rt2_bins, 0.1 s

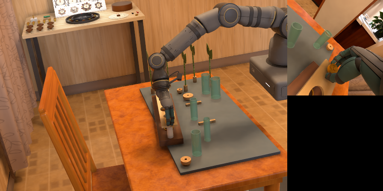R 580 196 110, 0 0 -100, 3 100 0, 25, tips 13 21 104, 18 58 105, 3 59 105. Base. Camera 752 1483 845, -6 -90 -43, -99 12 -11

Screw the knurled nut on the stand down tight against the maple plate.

0 128 128 128 128 128 128 151 128 126 128 128 129 128 128 129 128 128 128 128
